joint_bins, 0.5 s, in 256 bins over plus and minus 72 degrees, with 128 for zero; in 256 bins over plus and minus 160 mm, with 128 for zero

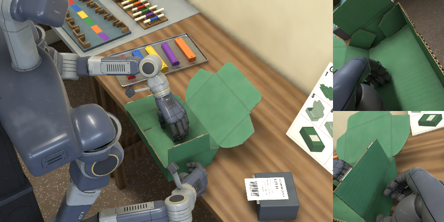R joints 5 -21 22 112 68 -71 -6, 359 -147 54, 7 84 -53, 99 -11 -3, 37, tips 15 20 125, 21 70 125, 4 75 125, -13 75 122, -28 77 109. L joints 40 45 -80 89 71 -70 -49, 429 36 17, 1 0 -100, -4 100 0, 58, tips 15 -9 124, 20 -81 125, 4 -83 125, -12 -85 122, -27 -87 109. Torso joints 595. Base. Camera -173 -942 1259, 37 61 -70, 84 -54 -3

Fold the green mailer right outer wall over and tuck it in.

126 137 124 126 113 135 146 112 128 128 128 128 132 128 128 128 128 128 128 128 128 128 128 128 128 128 128 128 128 128 155 128 128 128 128 128 128 128 128 128 128 128 128 128 128 128 128 128 128 128
